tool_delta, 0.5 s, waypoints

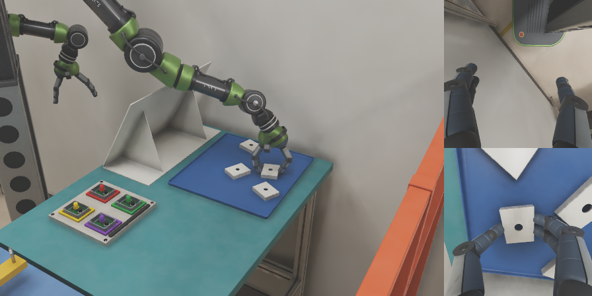R 160 813 1263, 0 100 0, -97 0 24, 45, tips 0 -30 144, 12 31 146, -12 32 146. L -560 750 1673, 12 99 3, -96 12 -25, 126, tips 0 75 145, 12 -74 147, -12 -74 147. Base. Camera 1695, 0 50 86, 100 -1 0

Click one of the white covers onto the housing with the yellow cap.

R502499483500500501485t500528489i500474492m500474493 L500500500 B500500500
